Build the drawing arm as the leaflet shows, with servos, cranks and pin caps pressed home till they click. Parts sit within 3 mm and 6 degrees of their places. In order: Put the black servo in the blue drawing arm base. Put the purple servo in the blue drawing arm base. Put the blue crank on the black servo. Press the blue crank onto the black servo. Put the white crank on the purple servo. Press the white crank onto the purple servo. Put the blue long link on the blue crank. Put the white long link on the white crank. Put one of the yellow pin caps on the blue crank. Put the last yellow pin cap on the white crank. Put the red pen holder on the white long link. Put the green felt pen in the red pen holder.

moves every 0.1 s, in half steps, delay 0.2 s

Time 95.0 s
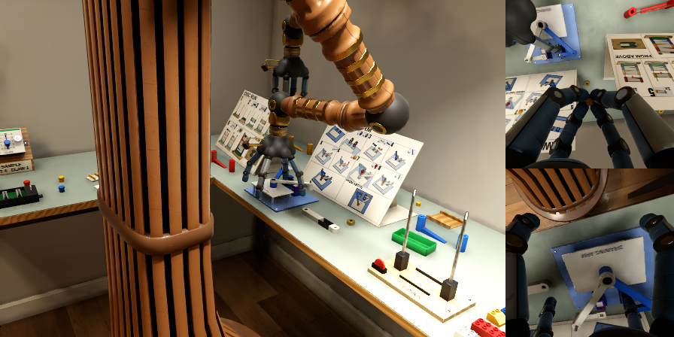C521 R521646597497600495546506588195t500390679i609500679m500610678r390500679e585561519 L534589647501600501407500538012t500515679i516500679m500483679r484499679e549465558

Rm499498501 L489602459497520500500
L494616488499520502500t499497498i495499497m500506497r505501497
L496622499500516500500
Rm499498501 L498618499498514499500
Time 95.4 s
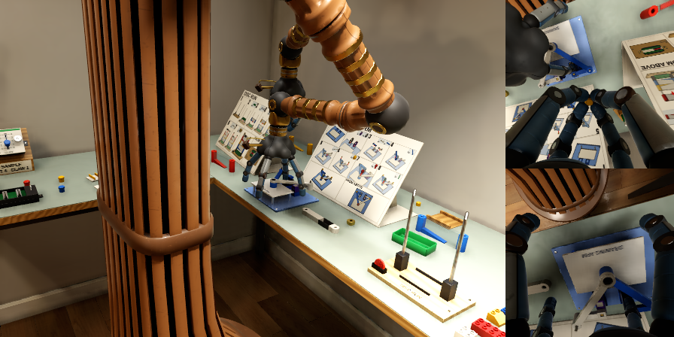C521 R522646597497600495546506589195t500390679i609500679m500610679r390500679e586561519 L532610636500600500415499553012t500515679i516500679m500483679r484500679e549481552

Rm499498501 L498600499
L497578498501502498500e493568512
L496554499e492552507
L497534500
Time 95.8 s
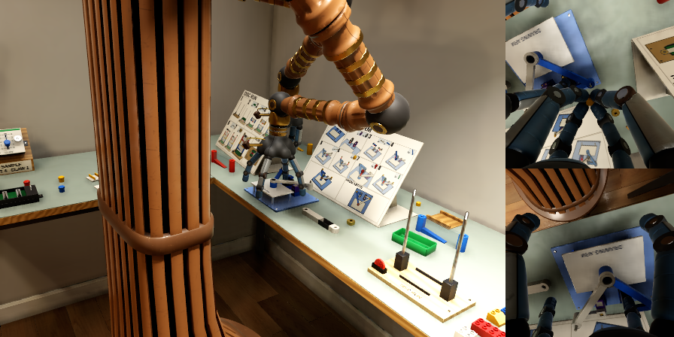C521 R522646597497600495546506589195t500390679i609500679m500610679r390500679e586560519 L532633636499600500419500558012t500515679i515500679m500484679r484500679e548499555

L500516500
hold
Rm498498501
hold
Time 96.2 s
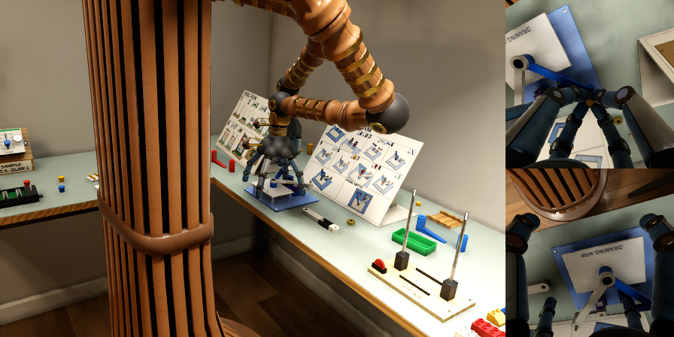C521 R522646597497600495546506589195t500390679i609500679m500610679r390500679e586560519 L532638636500600500418500558012t500515679i515500679m500484679r484500679e547503555

hold
hold
L497500500t499497499i496499498r505499498
L496502502
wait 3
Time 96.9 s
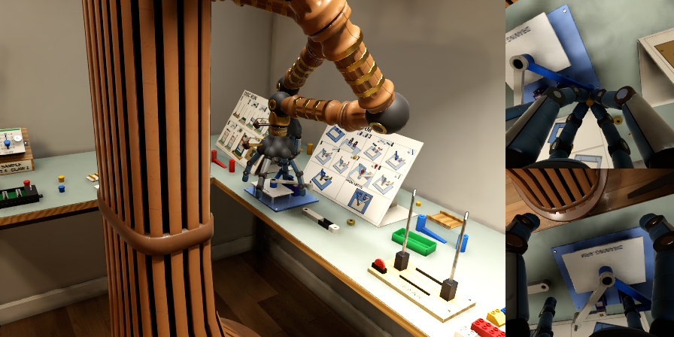C521 R522646597497600495546506589195t500390679i609500679m500610679r390500679e586560519 L531638636500600500418500558012t500515679i516499679m500484679r484500679e547503556

L500500500
L499506502498502499500
L497508500
L497510500
L497510500
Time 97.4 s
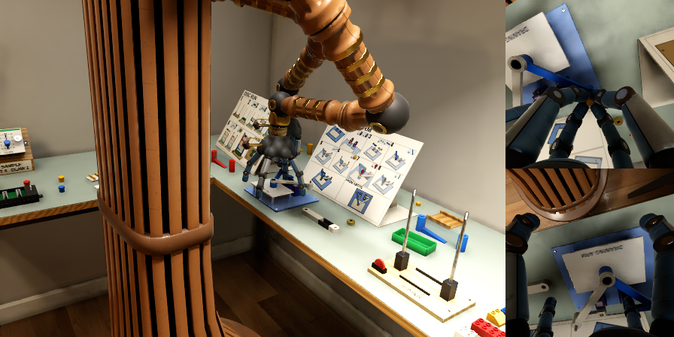C521 R522646597497600495546506589195t500390679i609500679m500610679r390500679e586560519 L532639636500600500419501559012t500515679i516499679m500484679r484500679e547504556

L497508500
R497500500500500500500 L497498500
hold
hold
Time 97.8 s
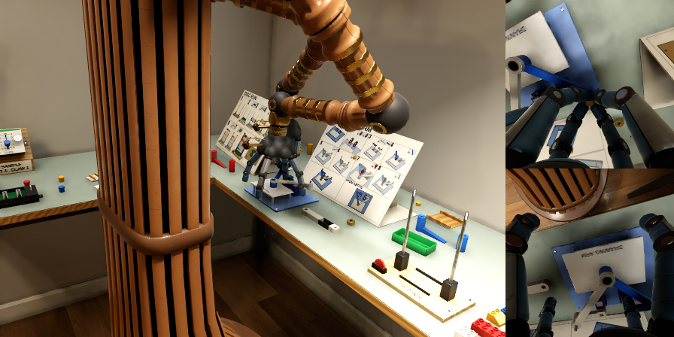C521 R522646597497600496546505589195t500390679i609500679m499609679r390500679e586560519 L532640636500600500419501559012t500515679i515499679m500483679r484499679e547505557

R498498499m500499500
hold
hold
hold
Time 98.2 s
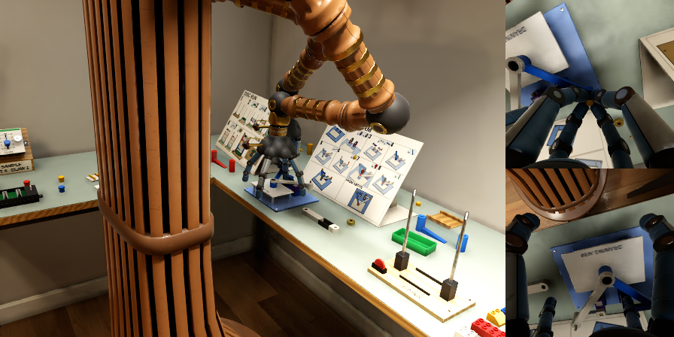C521 R522646597497600495546506589195t500390679i609500679m499609679r390500679e586560519 L532640636500600500419501559012t500515679i515499679m500483679r484499679e547505557

Rm501500499 L496500499500500497500
L496500499500500493500
Rm501500500 L494502501500498493500
L494502501499498494500
L496504499
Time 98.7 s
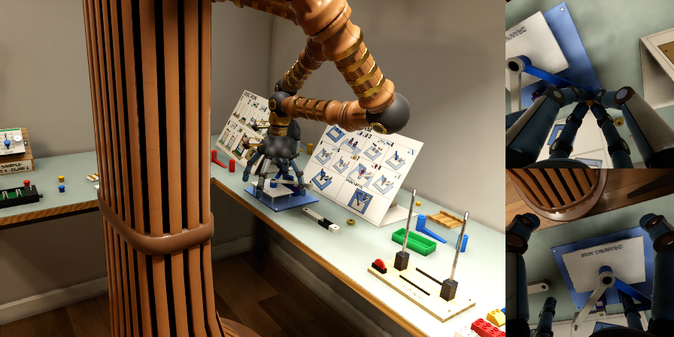C521 R522646597497600495546506589195t500390679i609500679m500609678r390500679e586560519 L531640636503600500419503559012t500515679i515499679m500483679r484499679e547505557

L497506498
Rm500500501
Rm500501500 Li497500499
L497500500
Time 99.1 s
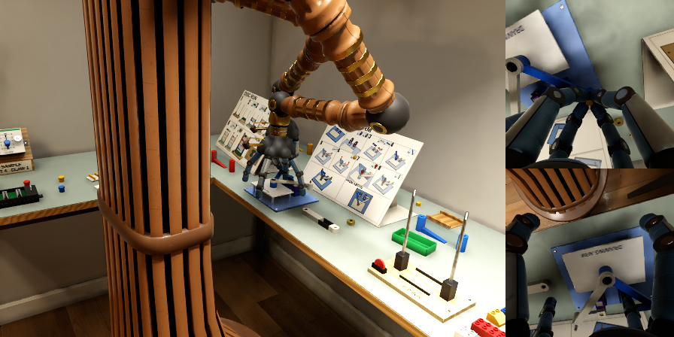C521 R522646597497600495546506589195t500390679i609500679m500609679r390500679e586560519 L531641636505600499419505558012t500515679i515499679m500483679r484499679e547506557

hold
hold
R497502500
R497504500 L498496499t500499499i499500499m500502499r502500499
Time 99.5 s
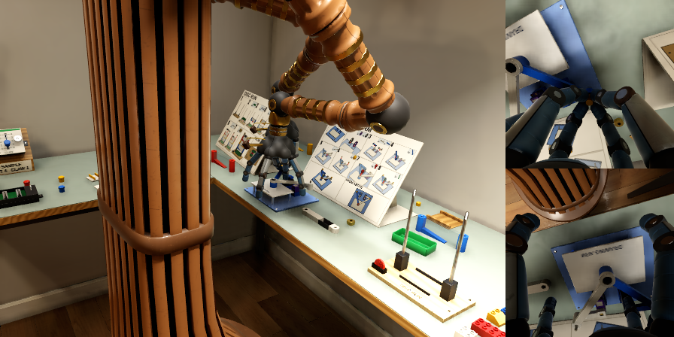C521 R522646597497600495546506589195t500390679i609500679m500610679r390500679e586560519 L531642636505600499419505558012t500515679i516500679m500483679r484499679e547507557

R498506499 L501482498501500506500t500501500i501500500m500499500r499500500
R498508499 L503470500503500510500t500495498i493500497m500507497r506500497
L503480500502500507500t500484491i478500487m500523486r522500487
L500498500t500476485i467500477m500534476r533500477
L497510500t500474482i464500473m500538472r537500473
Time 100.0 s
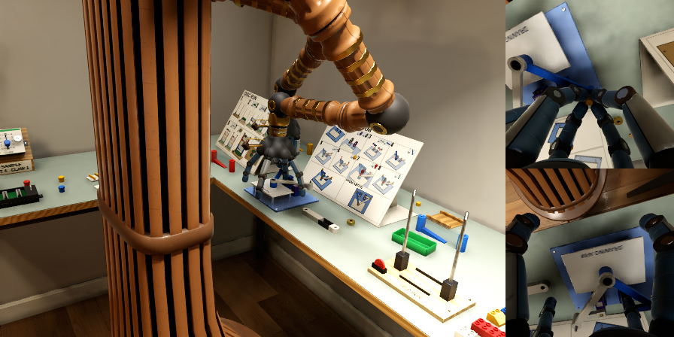C521 R521646597498600497546504589195t500390679i609500679m500610679r390500679e585561518 L531637636501600501419500558011t500515679i515500679m500484679r484500679e547502556

L497510500m500537472r536501473
L497510500
Rm501500500 L498508499
L500508500
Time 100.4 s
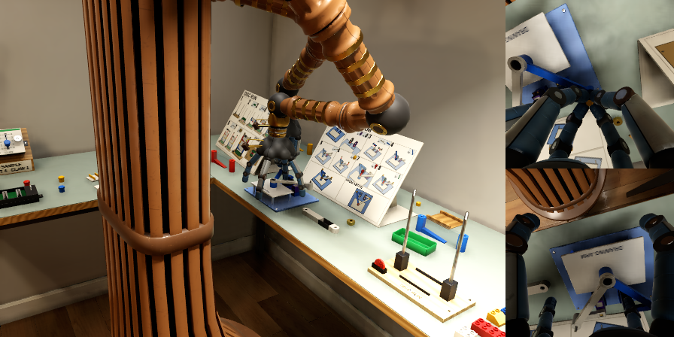C521 R521647597498600497546504589195t500390679i609500679m500610679r390500679e585561518 L532639636500600501418500558009t500513678i514500678m500485678r486499678e547504556

L500506500
hold
L498504499
hold
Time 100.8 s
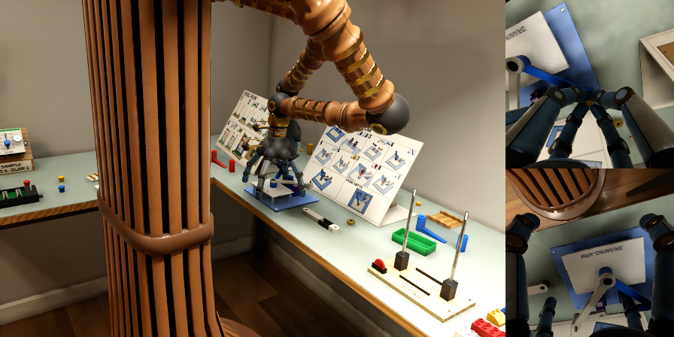C521 R521647597498600497546504589195t500390679i609500679m500610679r390500679e585561518 L531641636500600501418500558009t500513678i514500678m500485678r486500678e547505556

hold
hold
hold
L500492500
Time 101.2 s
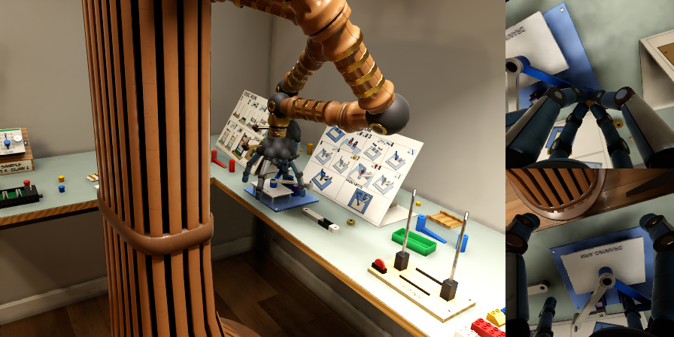C521 R521647597498600497546504589195t500390679i609500679m500610679r390500679e585561518 L531641636500600501418500558009t500513678i514500678m500485678r486500678e547505556

L500486500
R500506500 L500484500
L498484499
R500508500m501500501 L498488499
